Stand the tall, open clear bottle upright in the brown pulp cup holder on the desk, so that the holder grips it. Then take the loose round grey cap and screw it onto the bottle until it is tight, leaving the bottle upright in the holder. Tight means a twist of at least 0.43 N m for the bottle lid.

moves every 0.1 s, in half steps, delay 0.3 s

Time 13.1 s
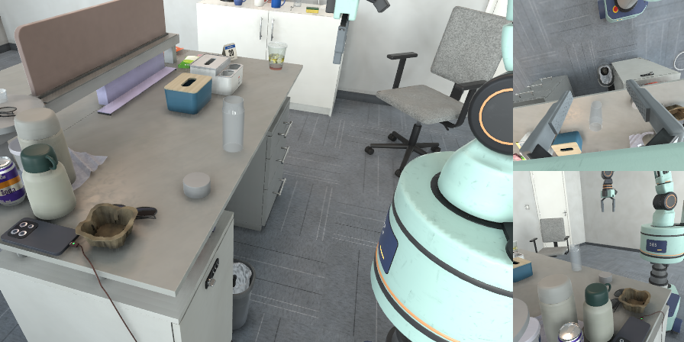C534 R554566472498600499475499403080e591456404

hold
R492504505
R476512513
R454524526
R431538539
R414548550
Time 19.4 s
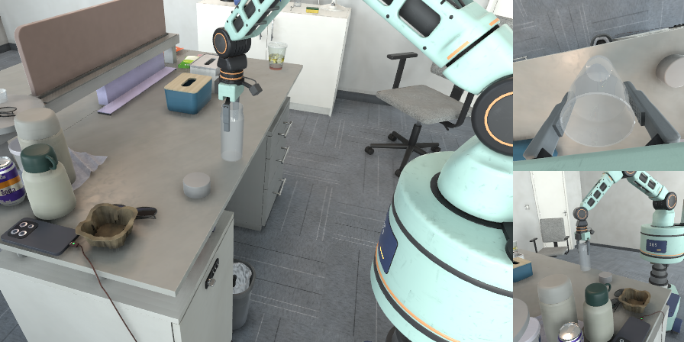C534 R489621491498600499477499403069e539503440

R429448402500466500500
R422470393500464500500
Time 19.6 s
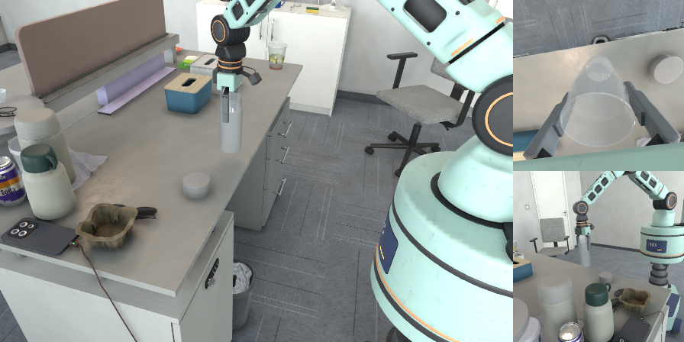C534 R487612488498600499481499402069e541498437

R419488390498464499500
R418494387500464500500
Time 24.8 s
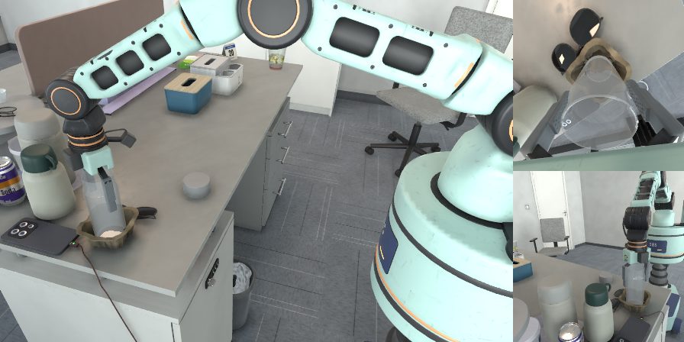C534 R428626406500600498572499430080e510527400

R500480500500492500500
R500456500500484500500
R502422501500472500500
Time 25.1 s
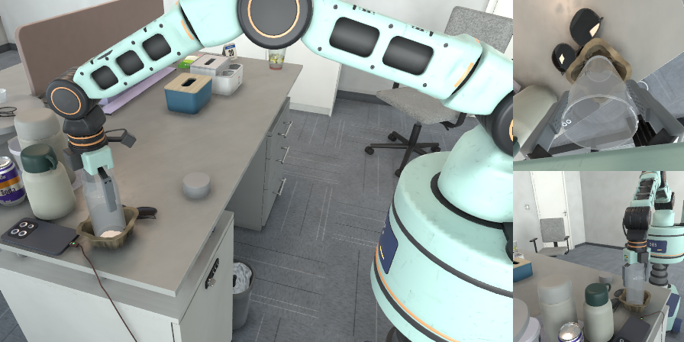C534 R428626406500600498572499430080e510527400

R507396505500464500500
R528398527500456500500
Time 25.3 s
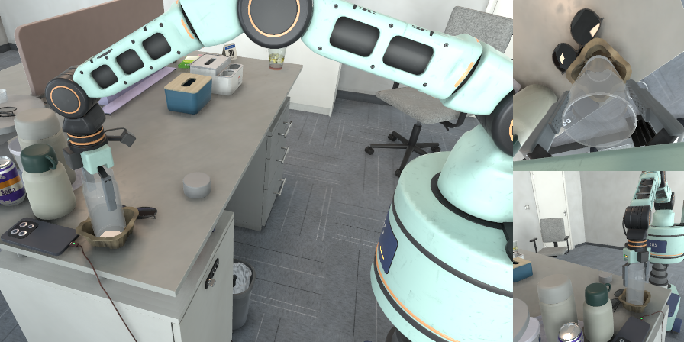C534 R427624406500600498574499433080e510525400

R553416553500454500500
R576450579500452500500
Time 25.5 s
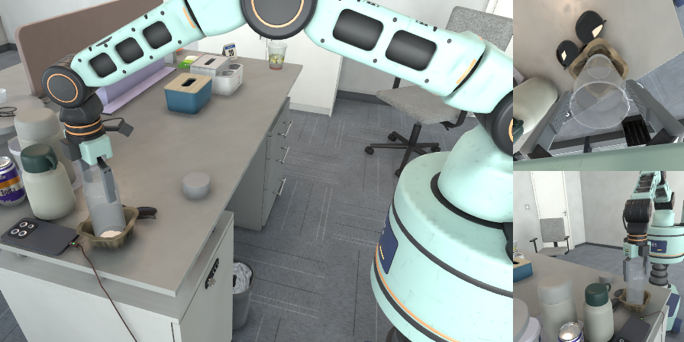C534 R428616407500600498580499440080e512521401

R587474593498452499500
R592492597500450500500
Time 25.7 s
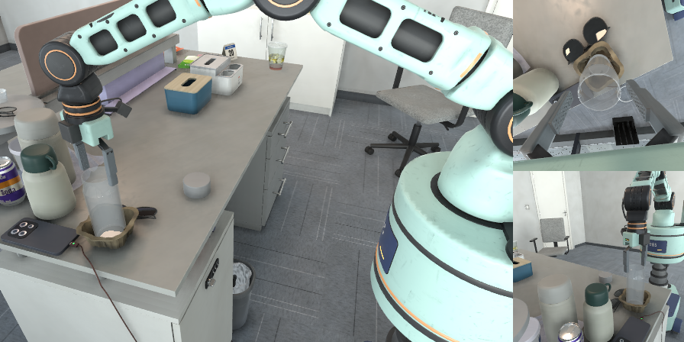C534 R431608411500600499588499452080e515513403

R595500601501452498500
R594512598500452500500
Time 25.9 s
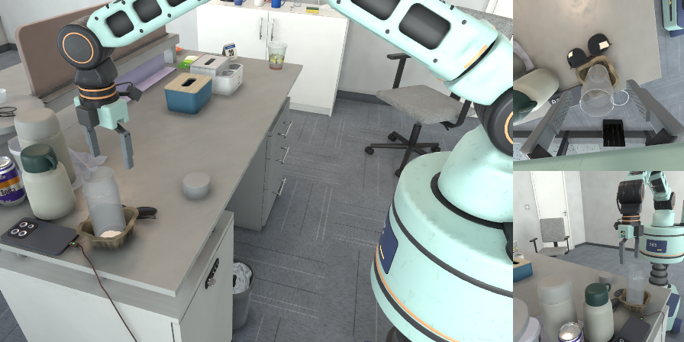C534 R438605418500600498593499464080e520506409

R591526595500452500500
R585550588500450500500
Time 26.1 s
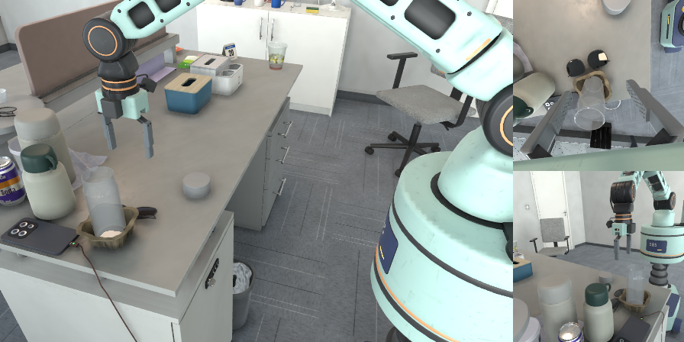C534 R445605427500600499598499478080e525501415

R578568579501450498500
R569590568501452498500
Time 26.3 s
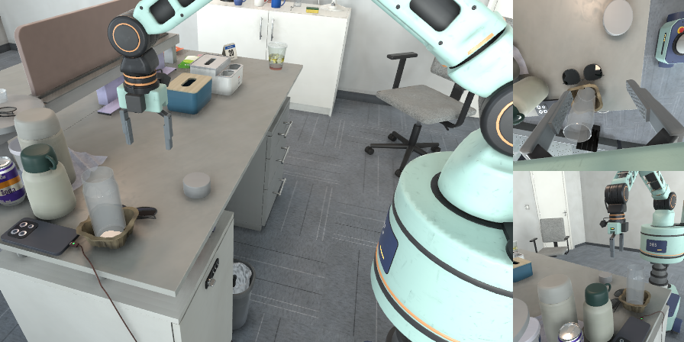C534 R453607436501600499600499492080e530498421

R561604560501452498500
R552614551500454500500
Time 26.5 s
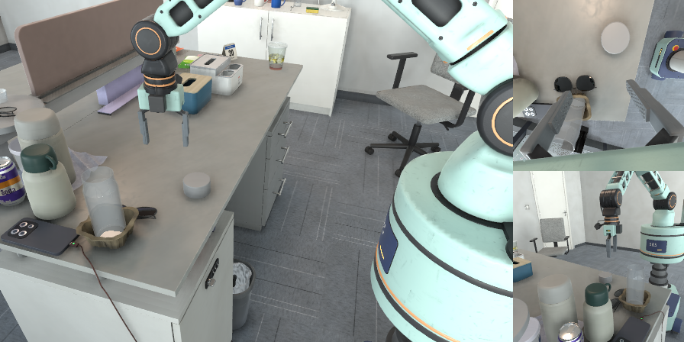C534 R459612443501600499600499507080e533498426

R540614542500454500500
R526600529500462500500
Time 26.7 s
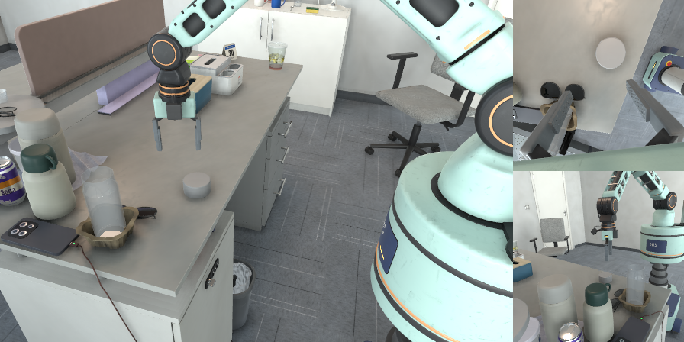C534 R464620449502600499598499520080e534501432

R515578518500470500500
R506546506
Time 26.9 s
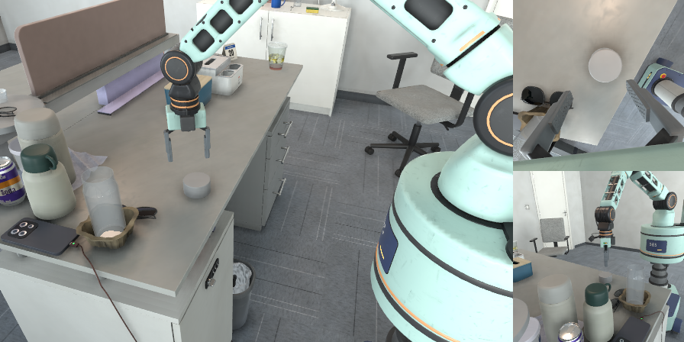C534 R468630453502600499594499534080e534507436

hold
hold
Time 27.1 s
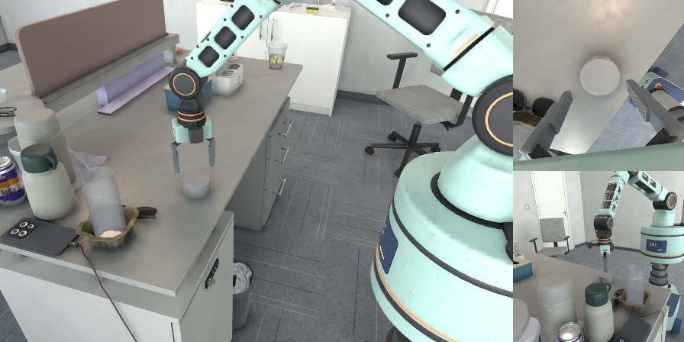C534 R469638456502600499590498543080e533512439

hold
hold
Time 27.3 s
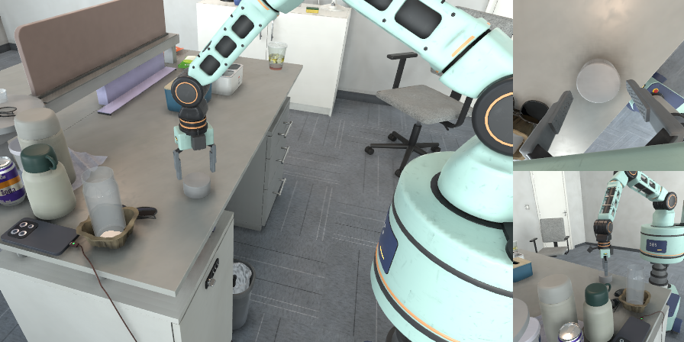C534 R469641456502600499589499546080e532514440

hold
R500512500
R500526500
R500542500
R500548500
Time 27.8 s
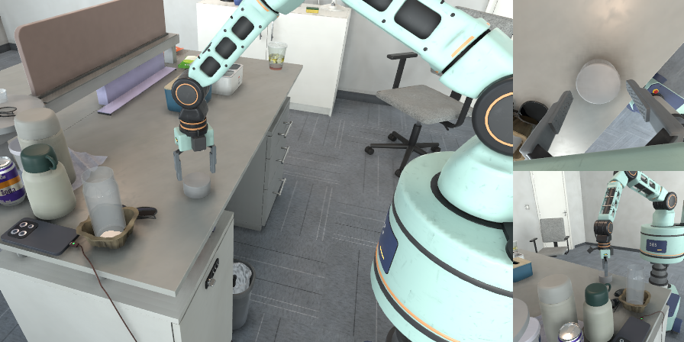C534 R469641456502600499589499546080e532514440

R501546498
R501538498
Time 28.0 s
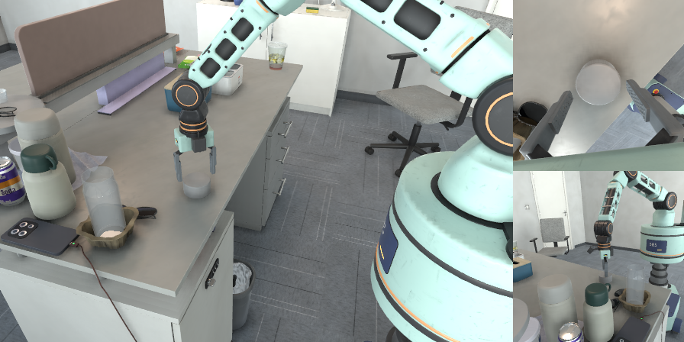C534 R469643456502600499589499546080e531516440

R501526498
hold
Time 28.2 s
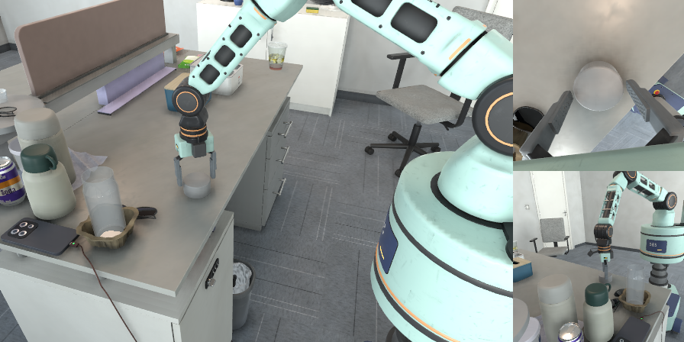C534 R469647456502600499589499546080e530519441

R500506500
hold
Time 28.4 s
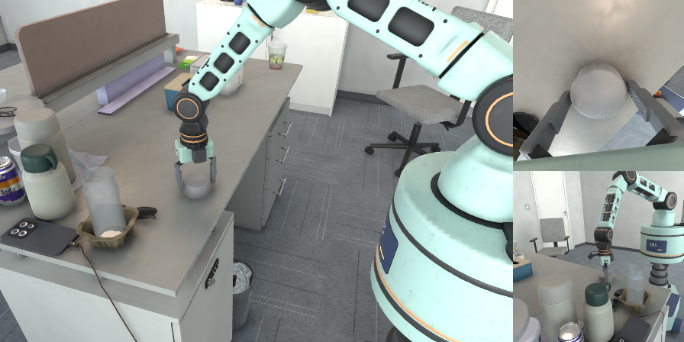C534 R469651456502600499589498545080e529521441

R500500500500500500478
hold
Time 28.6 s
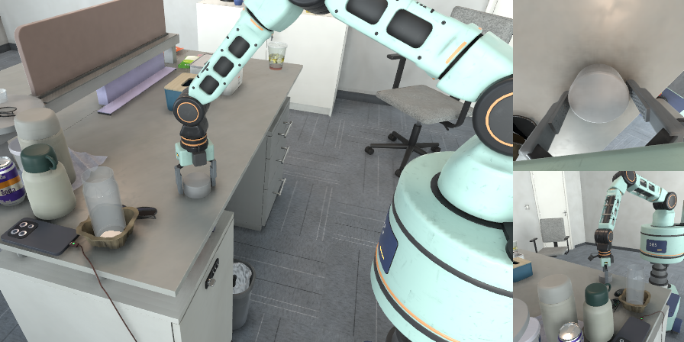C534 R469652456502600499589499545080e529521441

hold
hold
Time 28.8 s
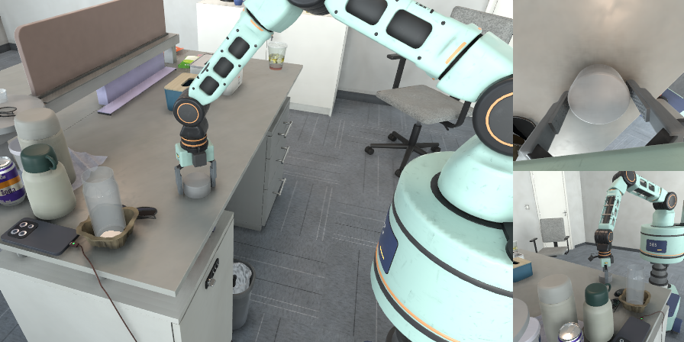C534 R469652456502600499589499546080e529522441

hold
hold
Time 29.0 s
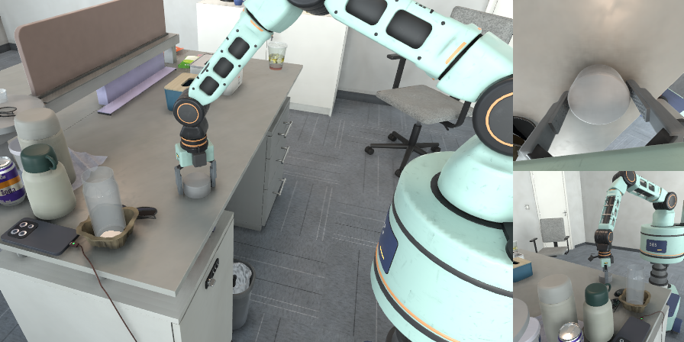C534 R469652456502600499589498546077e529522441

hold
hold
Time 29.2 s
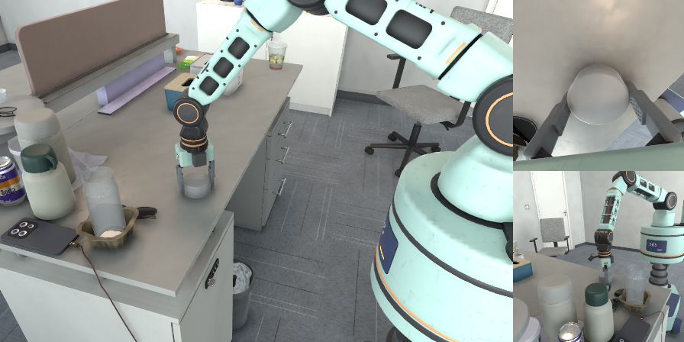C534 R469652456502600499589498546071e529522441

R500480500499492502500
R501458498501484503500
R494426494501472503500
R488406485503464503500
